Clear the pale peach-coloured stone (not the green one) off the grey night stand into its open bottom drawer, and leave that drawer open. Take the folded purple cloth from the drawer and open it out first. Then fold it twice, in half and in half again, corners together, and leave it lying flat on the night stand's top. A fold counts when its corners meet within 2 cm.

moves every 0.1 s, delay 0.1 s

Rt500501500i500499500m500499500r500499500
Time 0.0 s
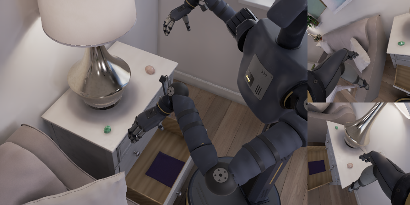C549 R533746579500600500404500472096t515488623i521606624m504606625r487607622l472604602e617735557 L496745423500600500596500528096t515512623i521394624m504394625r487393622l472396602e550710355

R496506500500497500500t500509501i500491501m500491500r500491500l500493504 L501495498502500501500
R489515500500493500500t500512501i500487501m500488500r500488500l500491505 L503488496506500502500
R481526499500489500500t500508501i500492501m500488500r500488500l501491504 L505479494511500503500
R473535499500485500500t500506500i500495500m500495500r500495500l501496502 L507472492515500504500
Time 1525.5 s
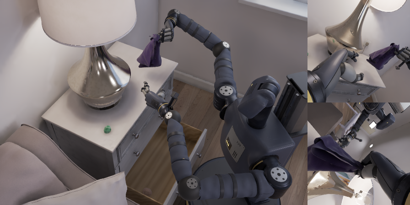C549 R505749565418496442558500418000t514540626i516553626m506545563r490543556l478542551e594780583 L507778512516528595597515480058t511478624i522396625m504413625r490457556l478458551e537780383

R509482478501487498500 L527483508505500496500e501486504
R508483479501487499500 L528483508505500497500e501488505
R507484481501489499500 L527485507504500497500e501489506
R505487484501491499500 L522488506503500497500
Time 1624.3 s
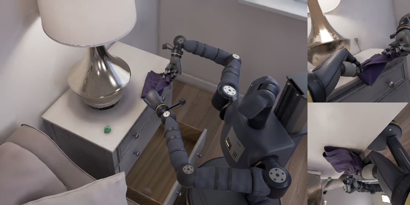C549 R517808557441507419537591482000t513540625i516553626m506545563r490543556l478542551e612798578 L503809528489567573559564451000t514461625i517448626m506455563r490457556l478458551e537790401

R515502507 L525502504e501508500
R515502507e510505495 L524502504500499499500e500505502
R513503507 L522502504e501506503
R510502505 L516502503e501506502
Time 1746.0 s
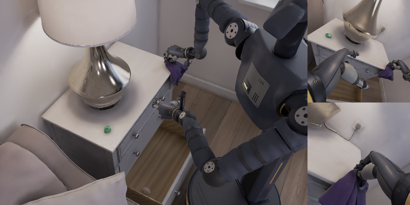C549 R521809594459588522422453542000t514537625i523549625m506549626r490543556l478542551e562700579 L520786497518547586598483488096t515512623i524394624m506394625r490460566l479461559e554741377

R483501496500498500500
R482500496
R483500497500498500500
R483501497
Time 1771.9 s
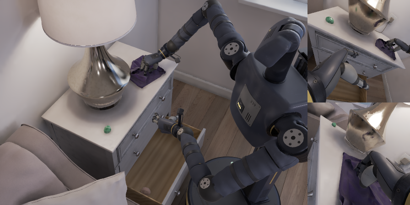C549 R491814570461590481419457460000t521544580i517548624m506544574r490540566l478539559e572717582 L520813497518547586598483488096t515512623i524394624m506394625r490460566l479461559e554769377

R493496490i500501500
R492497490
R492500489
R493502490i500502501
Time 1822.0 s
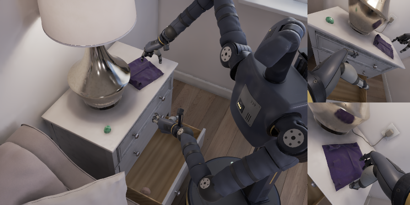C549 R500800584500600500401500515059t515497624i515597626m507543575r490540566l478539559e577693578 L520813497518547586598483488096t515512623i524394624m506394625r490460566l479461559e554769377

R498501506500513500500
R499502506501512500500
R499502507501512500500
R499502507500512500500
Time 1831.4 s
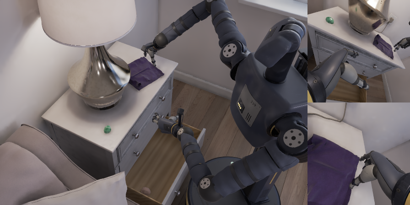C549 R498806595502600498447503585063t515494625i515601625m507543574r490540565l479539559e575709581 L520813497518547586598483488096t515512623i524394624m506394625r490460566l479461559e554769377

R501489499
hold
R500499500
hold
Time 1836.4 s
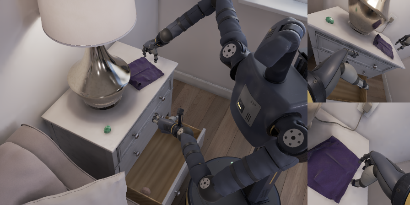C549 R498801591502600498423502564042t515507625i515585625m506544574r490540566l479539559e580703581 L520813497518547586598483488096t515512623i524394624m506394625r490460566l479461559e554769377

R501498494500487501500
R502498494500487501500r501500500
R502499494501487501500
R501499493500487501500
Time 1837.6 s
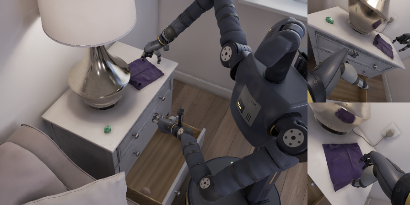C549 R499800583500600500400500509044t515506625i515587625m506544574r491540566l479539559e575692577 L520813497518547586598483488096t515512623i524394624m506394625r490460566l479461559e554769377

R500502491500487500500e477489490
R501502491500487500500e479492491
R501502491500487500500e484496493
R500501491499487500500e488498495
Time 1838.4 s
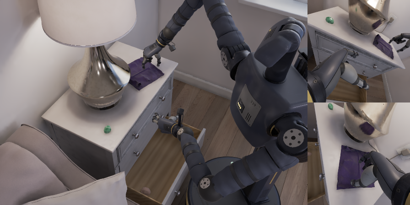C549 R499802575500600500405500469044t515506625i515587625m506544574r491540566l479539559e561687571 L520813497518547586598483488096t515512623i524394624m506394625r490460566l479461559e554769377

R500502491500487500500
R500502491500487500500
R500502491500487500500
R500501491500487500500
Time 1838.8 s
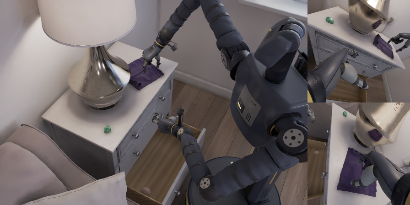C549 R500803571500600500413500451044t515506625i515587625m506544574r491540566l479539559e557688570 L520813497518547586598483488096t515512623i524394624m506394625r490460566l479461559e554769377

R501501491500487500500
R500501492500487500500
R500502492499488500500
R500502493500490500500
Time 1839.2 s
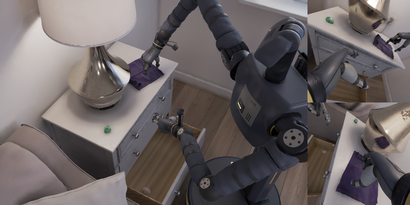C549 R500803567500600500425500434044t515506625i515587625m506544574r491540566l479539559e554689570 L520813497518547586598483488096t515512623i524394624m506394625r490460566l479461559e554769377

R500501495500492500500
hold
R501500499500499500500
hold
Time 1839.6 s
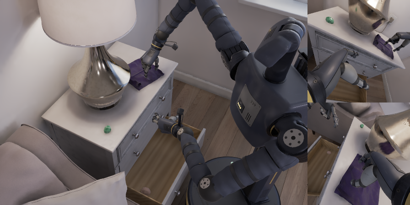C549 R500804565500600500433500426044t515506625i515587625m506544574r491540566l479539559e553690569 L520813497518547586598483488096t515512623i524394624m506394625r490460566l479461559e554769377

hold
R500505499
R500511498
R501515499500500499500
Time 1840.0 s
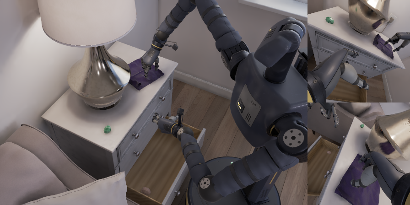C549 R500805565500600500433500426044t515506625i515587625m506544574r491540566l479539559e553691570 L520813497518547586598483488096t515512623i524394624m506394625r490460566l479461559e554769377

R500515500
R500513500
R500511500
R500506500
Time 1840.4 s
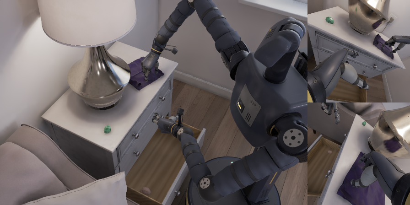C549 R500811565501600500433501425044t515506625i515587625m506544574r491540566l479539559e552696571 L520813497518547586598483488096t515512623i524394624m506394625r490460566l479461559e554769377

hold
hold
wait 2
R500501500
R500503500
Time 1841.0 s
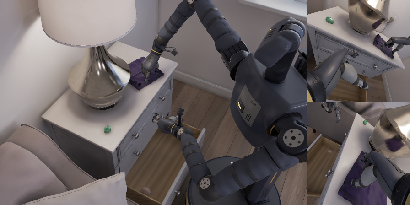C549 R500813565501600500433501426044t515506625i515587625m506544574r491540566l479539559e552698572 L520813497518547586598483488096t515512623i524394624m506394625r490460566l479461559e554769377

R500503499
R500503499
R501503500
R501504500
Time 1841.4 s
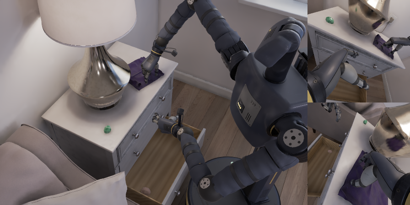C549 R500815565501600500433501426044t515506625i515587625m506544574r491540566l479539559e552699572 L520813497518547586598483488096t515512623i524394624m506394625r490460566l479461559e554769377

R500505500
R501506500
R501506501
R501506501i500501500
Rt500502499
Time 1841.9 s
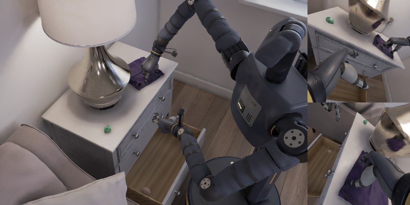C549 R500815564501600500433501426045t515505625i515586625m506544574r491540566l479539559e552700573 L520813497518547586598484488096t515512623i524394624m506394625r490460566l479461559e554769377

hold
hold
Rt501503500
Ri500502501
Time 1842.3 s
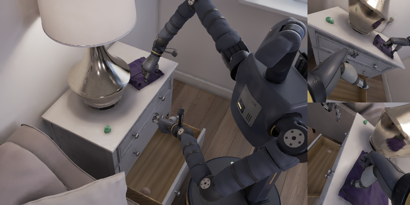C549 R500815565500600500433500425045t515505623i515587625m506544574r491540566l479539559e552700573 L521813497518547586598484488096t515512623i524394624m506394625r490460566l479461559e554769377

hold
R501506501501500500500t500503501
Ri500502500
hold
hold
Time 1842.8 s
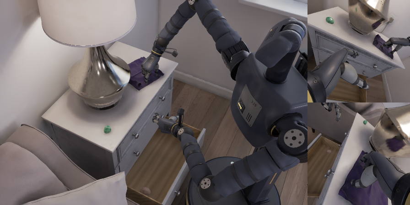C549 R500815565499600500433500425044t515507624i515587626m506544574r491540566l479539559e553700573 L521813497518547586598484488096t515512623i524394624m506394625r490460566l479461559e554769377

hold
R501506501t500498500i500507499
R502506502500501499500t500497500
Ri500507499
R502505503t500496501
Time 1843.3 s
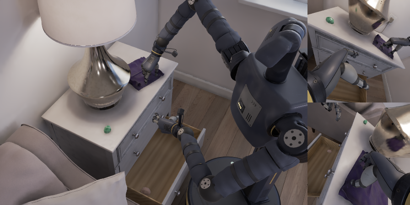C549 R500815565500600500433500426046t515506624i515591625m506544574r491540566l479539559e553700573 L520813497518547586598484488096t515512623i524394624m506394625r490460566l479461559e554769377

R503506503t500495500
Rt500494500
hold
Rt501493500i501500501
Ri501499501
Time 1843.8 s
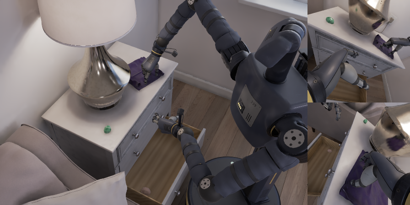C549 R500815565501600501433501426048t515506625i515594625m506544574r491540566l479539559e552700573 L520813497518547586598484488096t515512623i524394624m506394625r490460566l479461559e554769377

Rt501493499
Rt500502500i500495501
Rt500512500i500486501m501500498r500500498l500500498
Rt501521500i501478500m501500497r500500497
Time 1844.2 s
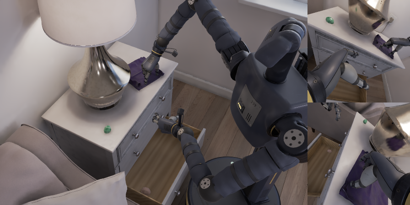C549 R500815565500600500433500426051t515503624i515593626m506544574r491540566l479539559e553700573 L520813497518547586598484488096t515512623i524394624m506394625r490460566l479461559e554769377

Rt501522499i502478499m500500497l501500497
R502507501499499500500t501515499i501486499m500500497r500500497
R501507501t501512498i501489498m500500497r499500497l501501498
R501506501t501508499i500495499m500500497l500500498
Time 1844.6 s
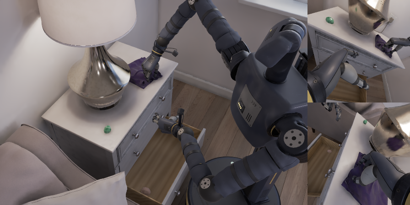C549 R500815565500600500433500426024t515520624i516572625m506544570r491540562l479539556e553700573 L521813497518547586598484488096t515512623i524394624m506394625r490460566l479461559e554769377

R501506501499500500500t501505500i500498500m500500497r500500497l500500498
Rm500500497l500501498
Rt500502500r500501499l500501499
Rt500501500m500500501r500501501l500501501
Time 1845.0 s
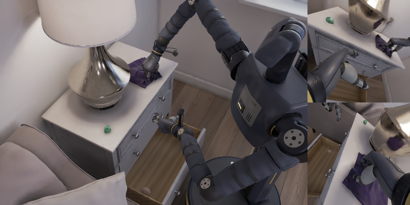C549 R500815565500600500433500425018t515524624i516569625m506544566r490540559l479540553e553700573 L520813497518547586598484488096t515512623i524394624m506394625r490460566l479461559e554769377

Ri499501500m500500503r500501502l500500502
Rt500499501i499504501m500500503r500500502
R501506501t500490502i499512502m500500504r500500502l500500502
R502506502t500480501i499522501m500500502r500500502l500500502
Rt500477500i500522500m500500502
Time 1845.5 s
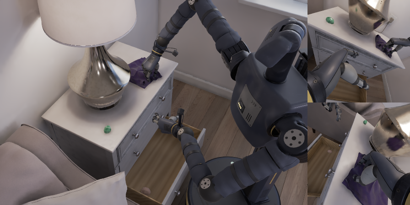C549 R500815565500600499433500425020t515523624i515572626m506543569r490541562l478540556e553700573 L520813497518547586598484488096t515512623i524394624m506394625r490460566l479461559e554769377

R503507503t501477499i501518498m500500504r500500502l500500502
Rt501481498i501510498
Rt501486498i500503500r500500502
Rt502490499l500499501
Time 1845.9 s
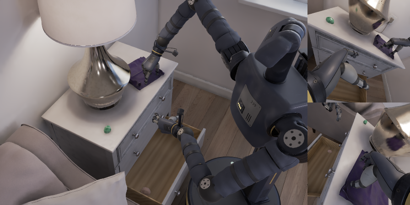C549 R501815566500600500433500425055t514500624i515596625m506543574r490541564l478540558e553700573 L520813497518547586598483488096t515512623i524394624m506394625r490460566l479461559e554769377

Ri500498500r500499502
Rt501498500i500498501l501499501
Rt500507501i500495501m500500499
Rt500516502i500488502m500500497r500500497l501500498
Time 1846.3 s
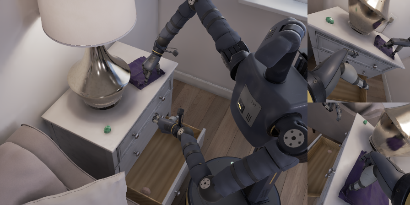C549 R501815566500600499433499425063t515492624i515596625m506543574r490540566l478539559e553701573 L520813497518547586598484488096t515512623i524394624m506394625r490460566l479461559e554769377

Rt501523502i501481501
Rt501525501i501480500m500500497l501500497
Rt501518501m500500497r500500497l501500498
R501505500t501513499m500500497l500500498
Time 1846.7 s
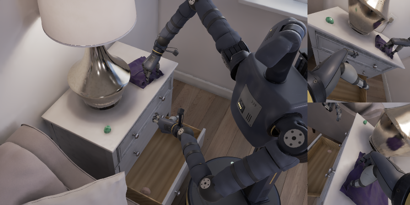C549 R501814566500600500433499426041t515506625i515581626m506544571r491540563l479539557e553700573 L521813497518547586598484488096t515512623i524394624m506394625r490460566l479461559e554769377

R501499500t501512499i500495499m500500497r500500497l500500498
R500492500t501509499i500497499m500500497r499500497l500500498
R500484500t500506499i500496499m500500497l500501498
R501480499t499494500i499507500m500500506r499501505l500500505
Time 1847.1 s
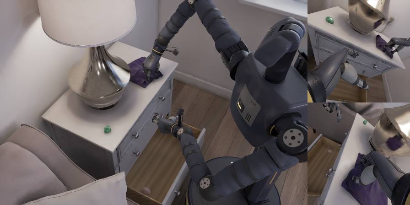C549 R501813566500600499433500426023t516520624i516572625m506544567r490540560l479539554e553698572 L520813497518547586598483488096t515512623i524394624m506394625r490460566l479461559e554769377

R500480500501501500500t499485500i499516500m500499507r500502505
R500486500t500479500i500522500m500500506r500501505l500499505
R500495500500500500500i500515500m500501503r500500502
Rt500492500
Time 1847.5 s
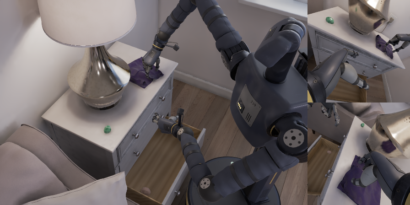C549 R501805566500600500433500426043t515507625i515587625m506543573r490541564l479539559e553691570 L520813497518547586598483488096t515512623i524394624m506394625r490460566l479461559e554769377

R500500500m500500501r500499501
R500499500
R500495499
R500490499
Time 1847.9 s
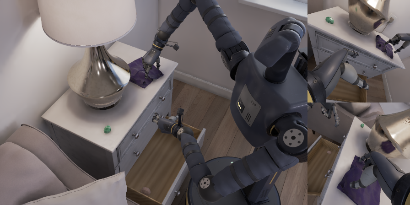C549 R501805566500600500433500426055t515499624i515594625m506544575r490540566l478539560e553691570 L520813497518547586598483488096t515512623i524394624m506394625r490460566l479461559e554769377

R500489499
R500490499
R499493500
R499497500
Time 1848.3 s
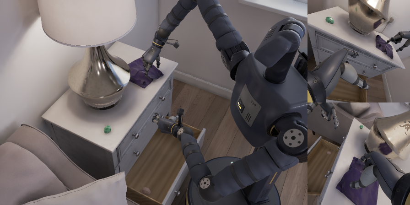C549 R501801566500600500433500426055t515499624i515594625m506543575r490540566l478539560e554687568 L520813497518547586598483488096t515512623i524394624m506394625r490460566l479461559e554769377

hold
hold
hold
Rt510506501i501506499m500500503
Rt540529497i503518495m499506524r500499510l501499503
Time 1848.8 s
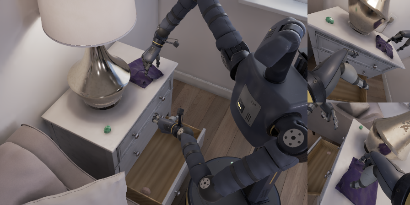C549 R501800566500600500433500426055t515499625i515595625m506543575r490540566l478539560e554686568 L520813497518547586598483488096t515512623i524394624m506394625r490460566l479461559e554769377

Rt556555482i508537482m497543549r497519544l498504523
Rt543575463i509537478m495596532r492568551l490534544
Rt503577453i508524483m498596503r493600520l484572530
Rt485551467i504510491m503560481r496583487l483578499
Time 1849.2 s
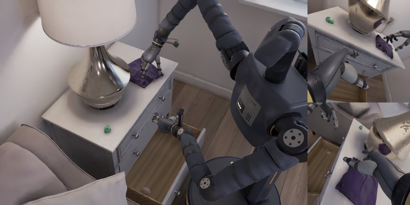C549 R501800566500600500433500426044t577565599i523634606m501613626r485582621l477557598e554687568 L520813497518547586598483488096t515512623i524394624m506394625r490460566l479461559e554769377

Rt485522486i502506494r501530486l489542488
Rt491504499i498496504r500505495l498511492
Rt496490508i492470522m500469516r501482511l500497502
Rt491476512i490436528m500418509r503441513l503474511
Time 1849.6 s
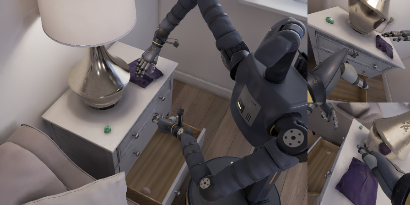C549 R501800566500600500433500426027t559601577i525637604m504647608r483636606l461616592e554687568 L520813497518547586598483488096t515512623i524394624m506394625r490460566l479461559e554769377

Rt481463509i494425518m501405475r506410484l511435501
Rt469457498i499443503m502435454r506427451l515429471
Rt475468493i501474497r504466451l510455458
Rt484480493l506488468
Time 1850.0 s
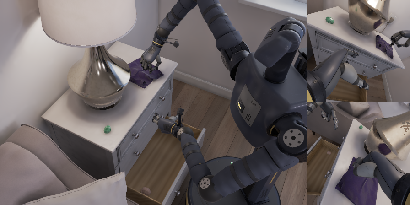C549 R501800566500600500433500426000t533558586i517556627m505546586r490541581l473541581e554687568 L520813497518547586598483488096t515512623i524394624m506394625r490460566l479461559e554769377

Rt494493497i500497499m501498493r500500493l503500489
Rt496496499i500494498m501500495l501500496
R498501499498501502500
R495503497496503504500r500500499
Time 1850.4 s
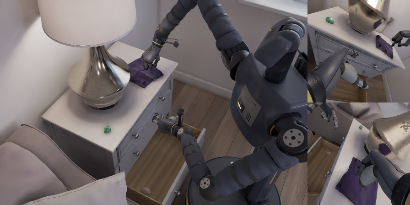C549 R500800566499600500433499426000t522545581i517550625m506544575r490540567l478538560e554687568 L520813497518547586598483488096t515512623i524394624m506394625r490460566l479461559e554769377

R493505495495505506500i500498500
R492506495495506507500
R492506494495506507500i500499500
R492506494494506507500i500501500
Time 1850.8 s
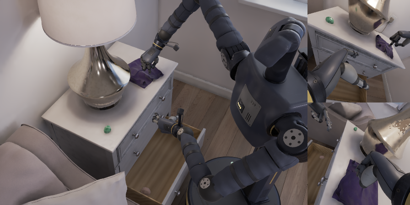C549 R497802563490599492428487432000t521544581i517546624m507544575r490540566l478538559e558691572 L520813497518547586598483488096t515512623i524394624m506394625r490460566l479461559e554769377

R492506494494505507500
R492506495495505507500
R491506495495506507500
R491506494494506507500
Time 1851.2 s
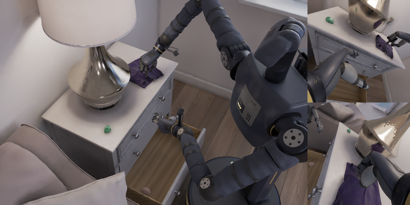C549 R493805561479597485425474440000t521544581i517548624m507544575r490540566l478538559e561699576 L520813497518547586598483488096t515512623i524394624m506394625r490460566l479461559e554769377

R492506495494506507500
R492507495494506507500
R493509495495505507500
R494512495496504506500
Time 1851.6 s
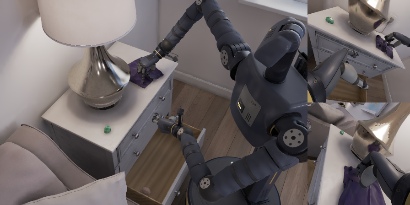C549 R488808558467592479423461449000t521544581i517548624m507544575r490540566l478538559e563706578 L520813497518547586598483488096t515512623i524394624m506394625r490460566l479461559e554769377

R494514496498503503500
R496514496499501501500
R495510494
R493507492
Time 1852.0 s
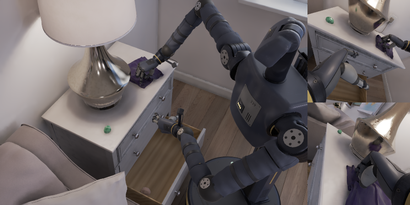C549 R486814556463590477423456453000t521544581i517548624m507544575r490540566l478538559e563714579 L520813497518547586598483488096t515512623i524394624m506394625r490460566l479461559e554769377

R493504492
R494503493
R496502496
hold
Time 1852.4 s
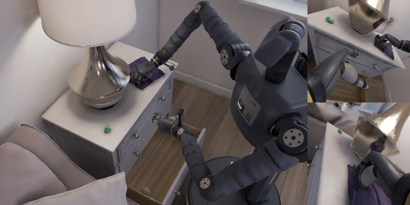C549 R483815553462590477423456453000t521544581i517548624m507544575r490540566l478538559e562718579 L520813497518547586598483488096t515512623i524394624m506394625r490460566l479461559e554769377

hold
Ri500499500
R500502500
R500503500
R500504500
Ri500501500
R501505500
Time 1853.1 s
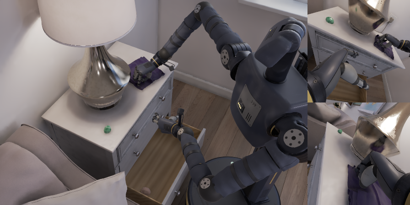C549 R483815553462590477424456453000t521544581i517546624m507544575r490540566l478538559e562719579 L520813497518547586598484488096t515512623i524394624m506394625r490460566l479461559e554769377

hold
Ri500501500
R500505500
Ri500498499
Ri500497499
Ri501496498
Ri501494498
